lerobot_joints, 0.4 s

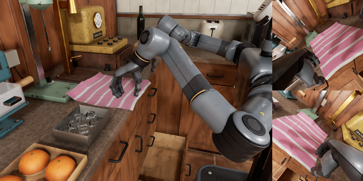R joints 89 45 -57 110 71 -100 80, 548 11 971, -10 -1 -99, 99 -1 -10, 42, tips 17 17 124, 26 76 124, 6 76 124, -15 76 121. L joints 50 80 -22 121 77 -90 48, 551 266 970, -6 0 -100, -100 2 6, 42, tips 17 -18 124, 26 -76 124, 6 -76 125, -15 -76 121. Torso joints 453. Camera 328 882 1301, 27 -85 -44, -96 -29 -1
{"right_j1.pos": 89.0, "right_j2.pos": 44.7, "right_j3.pos": -57.4, "right_j4.pos": 110.1, "right_j5.pos": 70.9, "right_j6.pos": -99.8, "right_j7.pos": 79.8, "right_grip.pos": 44, "right_thumb_x.pos": 16.7, "right_thumb_y.pos": 17.5, "right_thumb_z.pos": 123.7, "right_index_x.pos": 26.2, "right_index_y.pos": 76.0, "right_index_z.pos": 124.4, "right_middle_x.pos": 5.6, "right_middle_y.pos": 76.3, "right_middle_z.pos": 124.2, "right_ring_x.pos": -15.2, "right_ring_y.pos": 76.2, "right_ring_z.pos": 121.0, "left_j1.pos": 50.4, "left_j2.pos": 80.2, "left_j3.pos": -22.2, "left_j4.pos": 121.5, "left_j5.pos": 76.7, "left_j6.pos": -89.9, "left_j7.pos": 48.0, "left_grip.pos": 44, "left_thumb_x.pos": 16.8, "left_thumb_y.pos": -17.7, "left_thumb_z.pos": 123.8, "left_index_x.pos": 26.2, "left_index_y.pos": -76.1, "left_index_z.pos": 124.4, "left_middle_x.pos": 5.6, "left_middle_y.pos": -76.1, "left_middle_z.pos": 124.6, "left_ring_x.pos": -15.2, "left_ring_y.pos": -76.5, "left_ring_z.pos": 121.0, "t1.pos": 453.2}

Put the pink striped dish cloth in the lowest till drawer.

{"right_j1.pos": 89.9, "right_j2.pos": 40.3, "right_j3.pos": -62.3, "right_j4.pos": 97.0, "right_j5.pos": 62.8, "right_j6.pos": -92.1, "right_j7.pos": 74.1, "right_grip.pos": 44, "right_thumb_x.pos": 17.0, "right_thumb_y.pos": 17.0, "right_thumb_z.pos": 123.5, "right_index_x.pos": 26.2, "right_index_y.pos": 75.5, "right_index_z.pos": 124.5, "right_middle_x.pos": 5.6, "right_middle_y.pos": 77.0, "right_middle_z.pos": 124.3, "right_ring_x.pos": -15.6, "right_ring_y.pos": 76.7, "right_ring_z.pos": 121.0, "left_j1.pos": 60.4, "left_j2.pos": 67.1, "left_j3.pos": -33.6, "left_j4.pos": 105.7, "left_j5.pos": 66.1, "left_j6.pos": -86.9, "left_j7.pos": 42.4, "left_grip.pos": 43, "left_thumb_x.pos": 16.9, "left_thumb_y.pos": -17.4, "left_thumb_z.pos": 123.9, "left_index_x.pos": 26.2, "left_index_y.pos": -75.3, "left_index_z.pos": 124.9, "left_middle_x.pos": 5.6, "left_middle_y.pos": -76.2, "left_middle_z.pos": 123.9, "left_ring_x.pos": -15.7, "left_ring_y.pos": -77.2, "left_ring_z.pos": 121.0, "t1.pos": 453.3}
